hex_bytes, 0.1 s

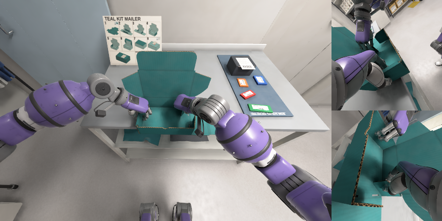R 88 458 338, 23 86 45, -86 -4 52, 0, tips 16 41 124, 21 53 125, 5 53 124, -12 52 121. L -111 462 292, -6 99 9, -100 -5 -6, 11, tips 15 -32 123, 23 -57 125, 6 -58 123, -10 -43 53. Base. Head 0 54. Camera 1326, 0 81 58, 100 0 0

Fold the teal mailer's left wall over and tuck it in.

800800800800800800FFF800800800800800800800800800800800800800800800800800800BBA8008398098007C78008007D480D80080E823800800800800800
